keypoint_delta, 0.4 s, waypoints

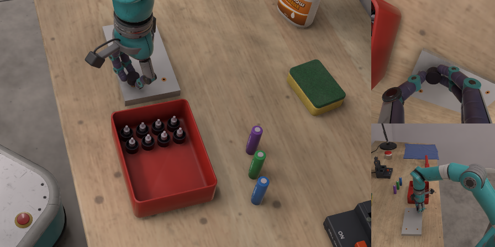R -30 791 639, 0 100 0, -72 0 69, 14, tips 0 -16 122, 10 13 123, -10 14 123. Camera 832, 6 82 57, 100 -8 0

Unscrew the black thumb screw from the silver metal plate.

R500500501501500496498500505t500498500i500502500m500502500
